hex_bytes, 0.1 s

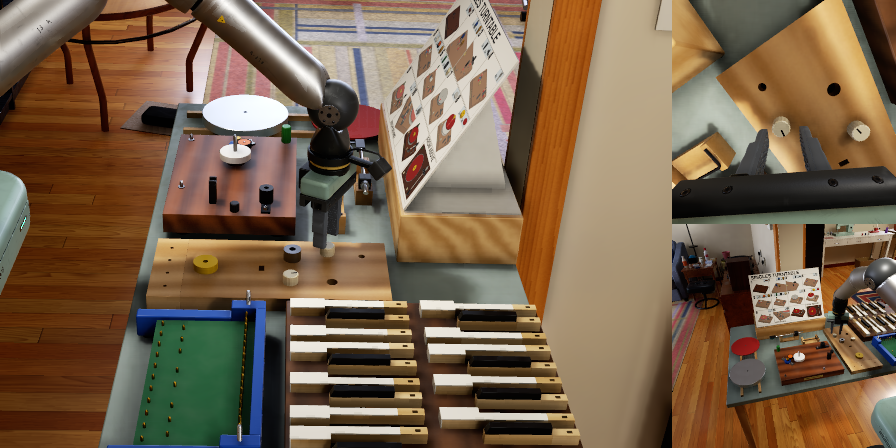R 24 850 1392, 0 100 0, -42 0 -91, 36. Base. Camera 1673, 2 51 86, 100 -5 0

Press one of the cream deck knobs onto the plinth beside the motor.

800800800800800800AC6800800800
